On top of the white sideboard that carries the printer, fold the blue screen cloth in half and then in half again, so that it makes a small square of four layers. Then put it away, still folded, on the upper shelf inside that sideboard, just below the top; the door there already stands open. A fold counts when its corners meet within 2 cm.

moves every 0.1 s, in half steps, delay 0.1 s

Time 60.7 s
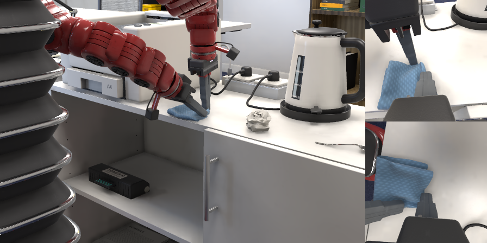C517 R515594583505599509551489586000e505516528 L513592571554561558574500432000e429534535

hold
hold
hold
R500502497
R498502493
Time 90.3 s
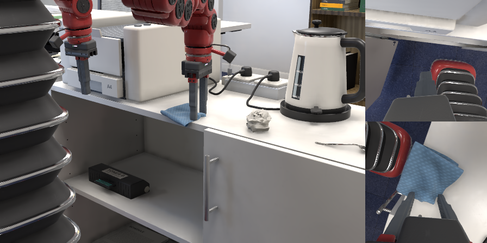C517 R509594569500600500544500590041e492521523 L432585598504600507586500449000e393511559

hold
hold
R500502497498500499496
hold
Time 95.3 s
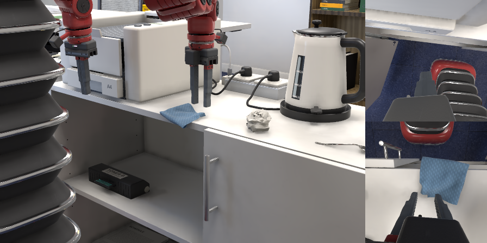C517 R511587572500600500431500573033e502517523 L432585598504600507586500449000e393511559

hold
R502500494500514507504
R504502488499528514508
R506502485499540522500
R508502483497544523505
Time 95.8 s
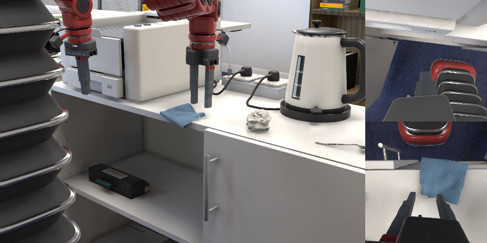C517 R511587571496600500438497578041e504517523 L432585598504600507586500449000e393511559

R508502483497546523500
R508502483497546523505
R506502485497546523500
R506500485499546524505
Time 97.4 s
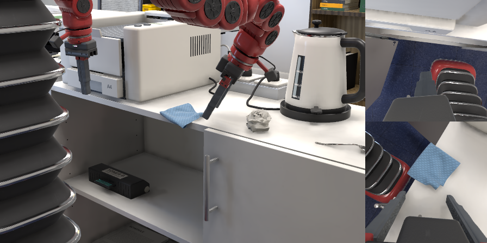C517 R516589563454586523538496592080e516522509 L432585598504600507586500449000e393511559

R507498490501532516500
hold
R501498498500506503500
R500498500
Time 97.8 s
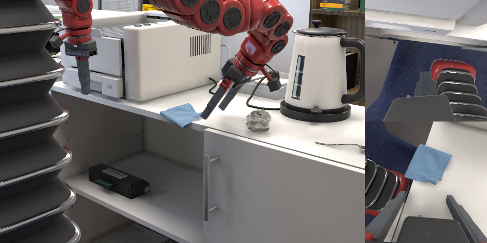C517 R517589561452582531554499584080e516523506 L432585597504600507586500449000e393511559

hold
hold
R496498502500486493494e495496516
R492496504501474486489
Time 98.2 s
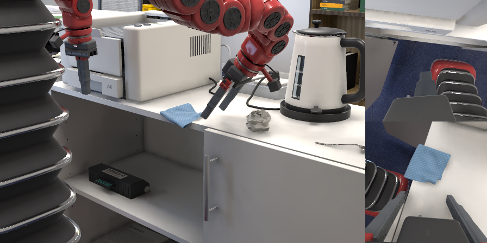C517 R518589562452582531554500584080e516523506 L432585598504600507586500449000e393511559

R490496507500464480500
R488496506500460477490
R488496506500458477500
R490496507503456477494
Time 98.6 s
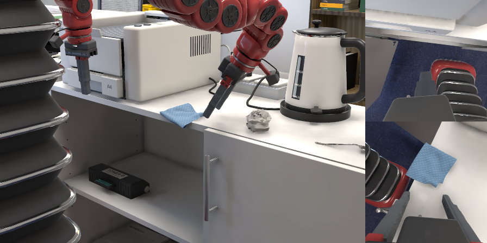C517 R516589563456587522536495593063e514522511 L432585598504600507586500449000e393511559

R490496507503456477500
R492496507501458476495
R491496508501458476500
R491496508501458476494
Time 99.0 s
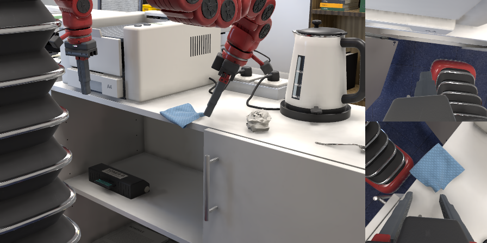C517 R515588564463592513512491599052e512520515 L432585598504600507586500449000e393511559

R490496510500458477500
R491496508500458477495
R491494508500458477500
R491494508503458477494
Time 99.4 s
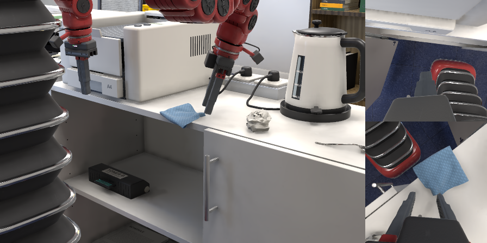C517 R513588566473596506488491599041e509519518 L432585598504600507586500449000e393511559

R491494508503458477500
R492496507501458476494
R490494510501458476500
R492494511501458476495
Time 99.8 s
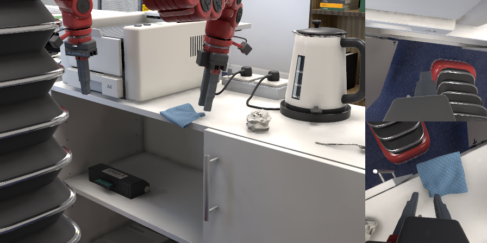C517 R512587567485599502464493593029e505518520 L432585598504600507586500449000e393511559

R493494512501458476500
R493494512501460478500
R496494509502470484500
hold
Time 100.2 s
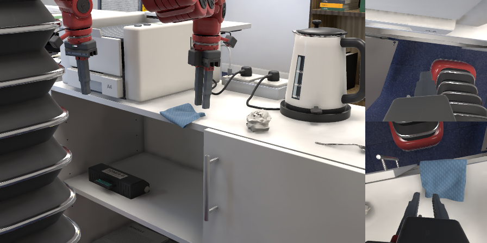C517 R511587569498600500443499582024e502518521 L432585598504600507586500449000e393511559

hold
hold
hold
R498518496
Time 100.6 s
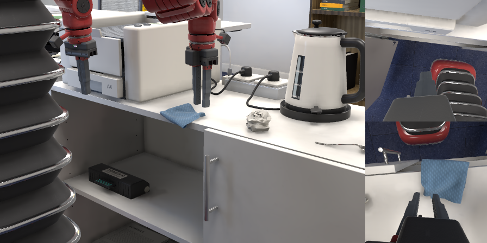C517 R511586570500600501439500579024e502518521 L432585598504600507586500449000e393511559

R496536495500500500497
R496542495
R497532498
R497518500500500500493
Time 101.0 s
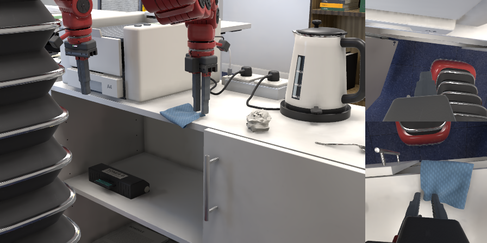C517 R510592569500600500439500579021e501519521 L432585598504600507586500449000e393511559

R496506505500500500479
R495500506
R492498507
R492498507
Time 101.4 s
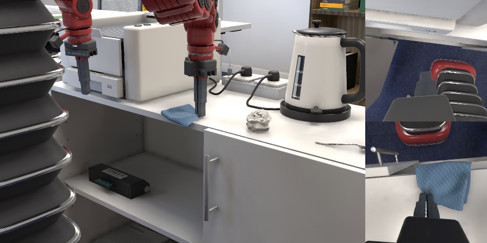C517 R510593570500600500439500579002e501519522 L432585598504600507586500449000e393511559

R494498505
R495498504
hold
hold
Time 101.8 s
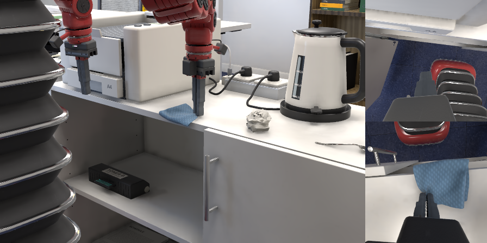C517 R509593572500600500439500579002e500519523 L432585598504600507586500449000e393511559

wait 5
R501498496
R503498492500500500512
R504498491
R507498490501500498515
R506496492
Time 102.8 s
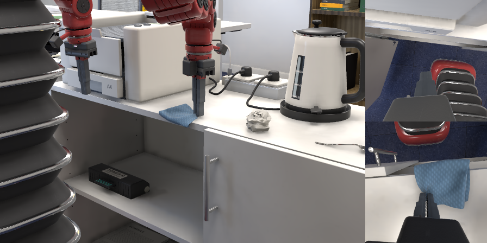C517 R509593571500600500439500579010e500519522 L432585598504600507586500449000e393511559

R505492494
R502484497
R500472497
R498460499
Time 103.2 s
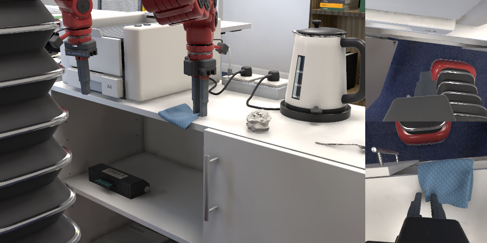C517 R510592570501600500439500579017e501519521 L432585598504600507586500449000e393511559

R498454499
R500464500
hold
R500490500
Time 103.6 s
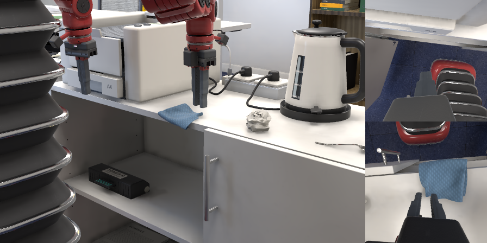C517 R510586570501600501439500579017e501517521 L432585598504600507586500449000e393511559

hold
hold
hold
R484498521500494500492
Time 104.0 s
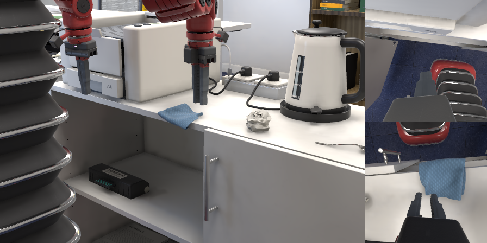C517 R510585570501600500439500579017e501517522 L432585598504600507586500449000e393511559

R469500541500488500483
R457500560500484500500
R453502565500484500500
R455510556500488500500
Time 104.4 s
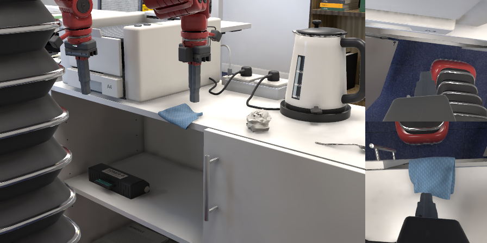C517 R505586578500600500434501575000e498515529 L432585598504600507586500449000e393511559

R461514548
R470520533
R480520523
R485518514
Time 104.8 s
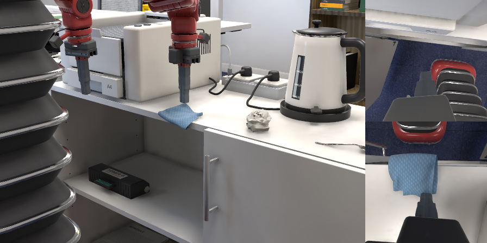C517 R499589585500600499431501573000e494514536 L432585598504600507586500449000e393511559

R486514512
R487514510
R490514507
R493516502
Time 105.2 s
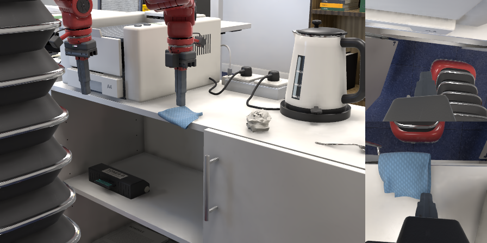C517 R497592587500600500431500573000e492514539 L432585598504600507586500449000e393511559

R494512501
R497508500
R500500500
R501488498
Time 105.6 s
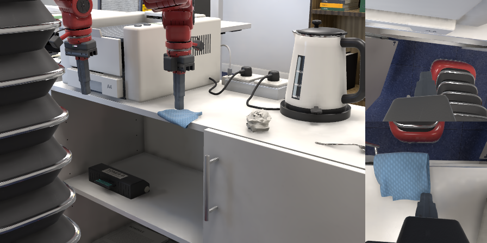C517 R496594587500600500431500573000e492515539 L432585598504600507586500449000e393511559

R501476498
R501458496
R501446496
R502456494
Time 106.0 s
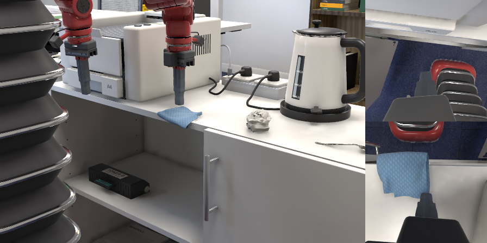C517 R497589587500600500431500573000e492514538 L432585598504600507586500449000e393511559

R501472498
hold
hold
R500496497
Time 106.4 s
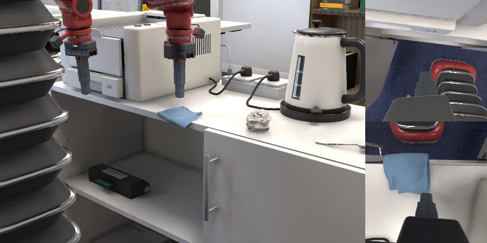C517 R497585587500600500431500573000e493513538 L432585598504600507586500449000e393511559

hold
hold
R510500490502492504524
R522504484507484508500
R531508479508478509500
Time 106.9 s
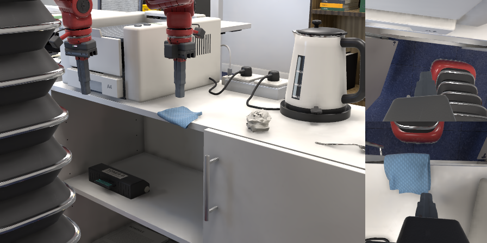C517 R498586586499600501429499571007e494513537 L432585598504600507586500449000e393511559

R535508477510476510500
R534508475510476510500
R532510474509476512500
R529516475507480510500
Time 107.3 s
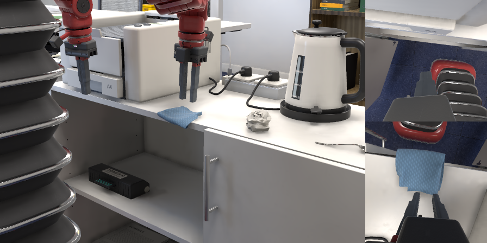C517 R503587583493600506421491560024e501515530 L432585598504600507586500449000e393511559

R526524479507482508500
R518528486
R509526494503494502500
R502520497
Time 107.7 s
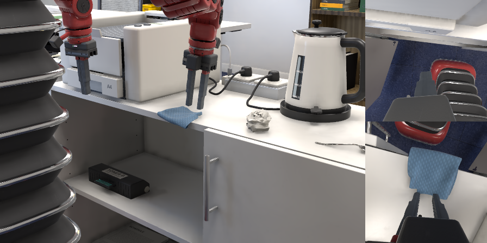C517 R507592581489599507417487554024e505517527 L432585598504600507586500449000e393511559

R500512497500500500506
R497506498
R497502500501504498510
R496500502500506497500
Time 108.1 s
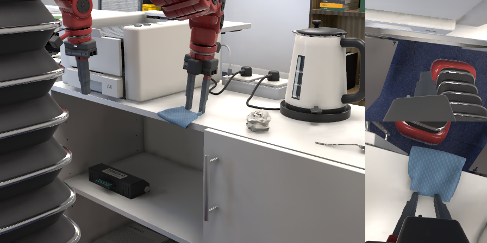C517 R507593581489599507417487554034e504517528 L432585598504600507586500449000e393511559

R496498502498506496505
R495498504498506496500
R495498504498506496503
R495498504498508496500
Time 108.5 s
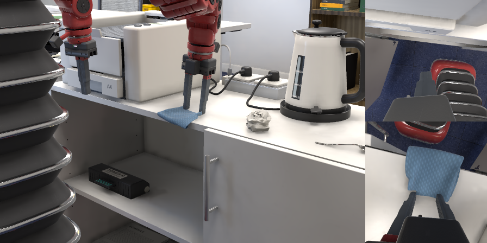C517 R506594581491599507419489557042e503517529 L432585598504600507586500449000e393511559

R495498504498508496500
R496498502
R497498500498504499500
hold
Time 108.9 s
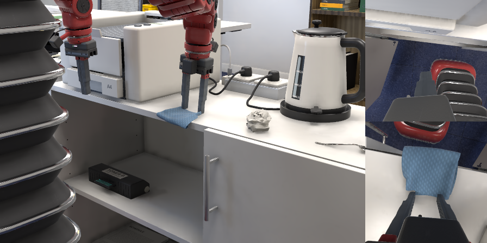C517 R505594582493600506420491560042e502517530 L432585598504600507586500449000e393511559

R498498499500502500500
hold
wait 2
R502482497498504499500
R504468495496508499500
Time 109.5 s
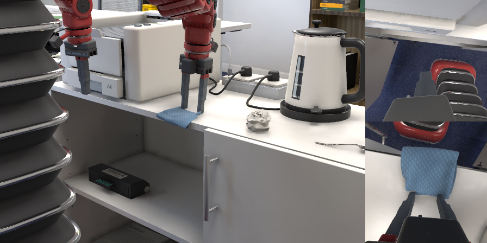C517 R505593582493600506421491561042e502517530 L432585598504600507586500449000e393511559

R507458490488520499500
R509460484482530501500
R512466484480540503500
R510472480482544507503
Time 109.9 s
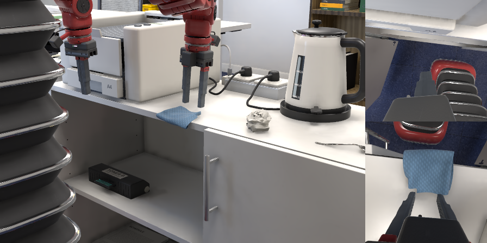C517 R506588581494600501428495569042e502514532 L432585598504600507586500449000e393511559

R509480482489546512500
R507486480495546514503
R506492479498546516500
R506494479501546518500
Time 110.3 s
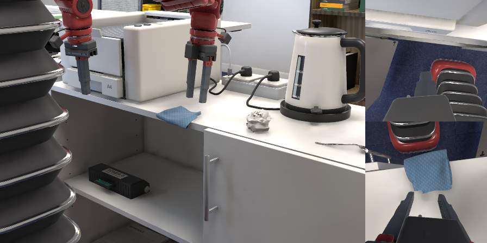C517 R508585578488599497448496585046e505513532 L432585598504600507586500449000e393511559

R504496481501548518500
R503498480503548520500e513514467
R503500477503548520500
R505500476501548518504
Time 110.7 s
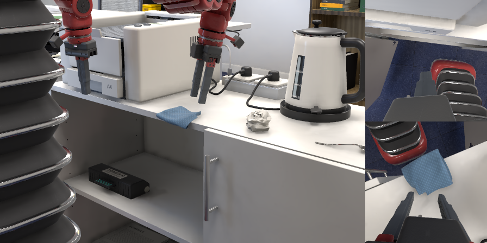C517 R509584575478597502473491596046e508516526 L432585598504600507586500449000e393511559

R506498479501548518500
R506496482501548518506
R506496482504546518500
R507498480504546518500
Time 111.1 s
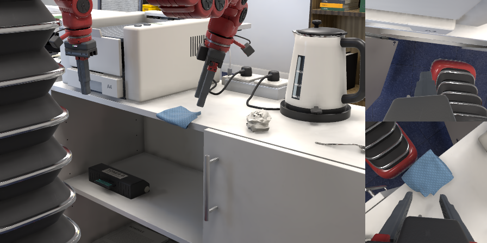C517 R509584572469595510500489599052e509518520 L432585598504600507586500449000e393511559

R506500479503546520500
R506500479501548518500
R507498480501548518500
R507498480501548518504
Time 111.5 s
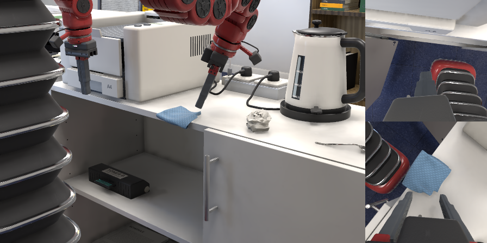C517 R510585569464591520527490596052e508521513 L432585598504600507586500449000e393511559

R507498480503548520500
R507498480504546518505
R509498482502546517500
R509498482502546517500
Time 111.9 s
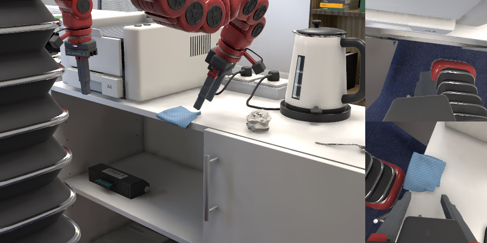C517 R512584566462587531552492585057e506523507 L432585598504600507586500449000e393511559

R506502482501548518500
R506504479503546520500
R508506479512542521500
R511508476520536523503
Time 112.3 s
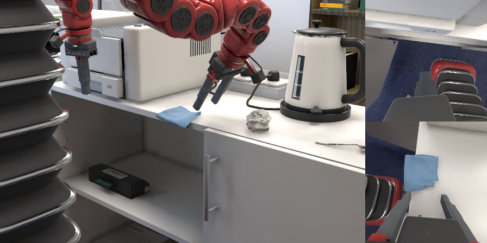C517 R513585563463583542573498569057e502525501 L432585598504600507586500449000e393511559

R509512474530530523500
R511514473535528524500
R511514473537526523500
R512514474534526521500
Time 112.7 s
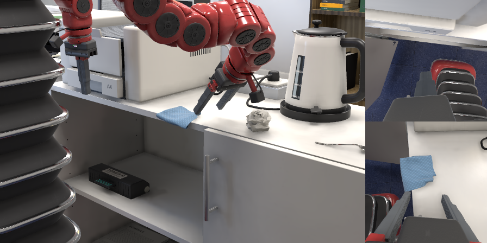C517 R514587560461570560584499555060e500530492 L432585598504600507586500449000e393511559

R510510480526520515500
hold
hold
hold
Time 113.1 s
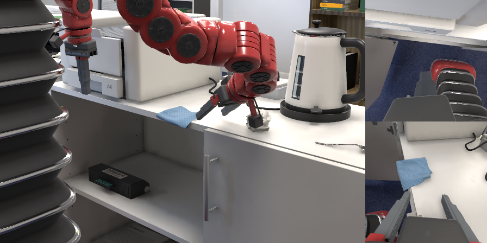C517 R516589557463557573589499546060e500532487 L432585597504600508586500449000e393511559

hold
hold
hold
R497498498
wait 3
R494496505488510499494
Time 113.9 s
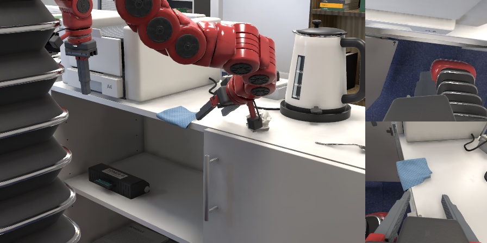C517 R516589557463557573589499546060e500532487 L432585598504600507586500449000e393511559

R492492511480520497489
R487488518472530497500e420480532
R490484517469536494491
R491484518469538494500
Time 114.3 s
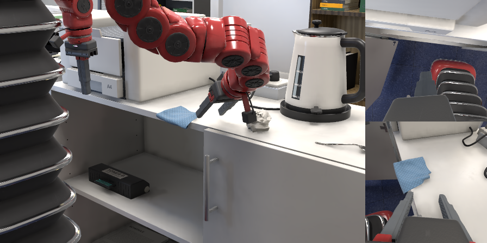C517 R515588559471565570593503536045e490530491 L432585598504600507586500449000e393511559

R491486516469538494496
R494486515469538494500
R489490514468538496497
R491492516468538493500
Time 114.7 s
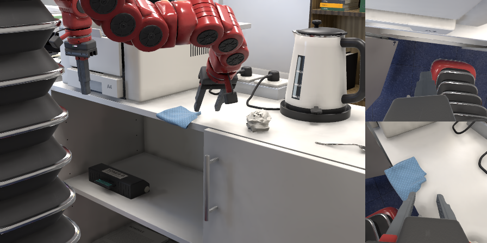C517 R513586562487578561599504516038e478525497 L432585598504600507586500449000e393511559

R490494517468538493500
R491496516468536493500
R491498516469536494500
R492500514469536494500
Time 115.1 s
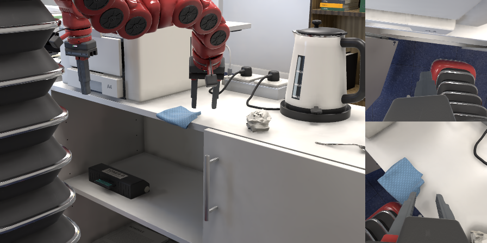C517 R512585565500588547600502495038e471519505 L432585598504600507586500449000e393511559

R491500516469536494500
R491500516468536493500
R488502516468536493500
R488502516468536493500
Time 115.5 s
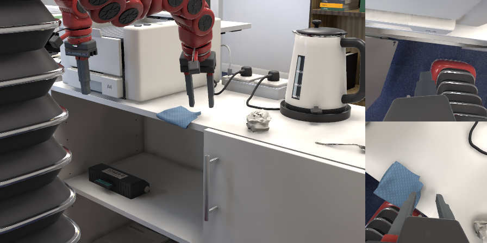C517 R510586567511595529597497475038e466515515 L432585598504600507586500449000e393511559

R490500517469536494500
R486504515468536496500
R490500517469536494500
R489502514468536496500
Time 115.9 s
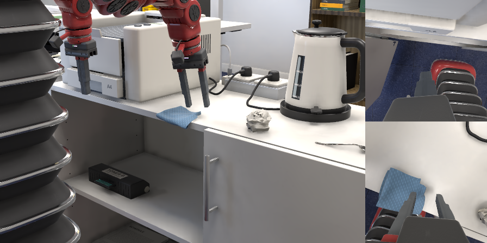C517 R508587570518598509590487458038e467512526 L432585598504600507586500449000e393511559

R489502514469536494500
R493506512475530496500
R496514505480522497500
R500520500488514499500
